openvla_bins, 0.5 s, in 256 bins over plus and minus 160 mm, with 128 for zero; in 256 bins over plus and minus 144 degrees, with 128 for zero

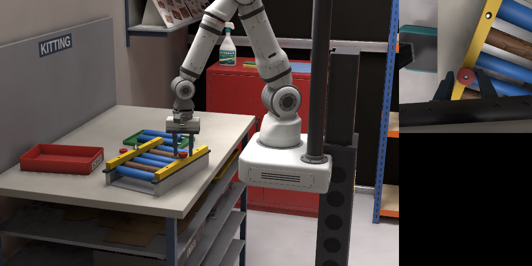R -55 66 2031, 0 95 30, -100 -3 8, 40. Base. Camera 780, 0 -95 -30

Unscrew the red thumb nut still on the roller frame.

128 128 128 128 181 145 92 128 128 128
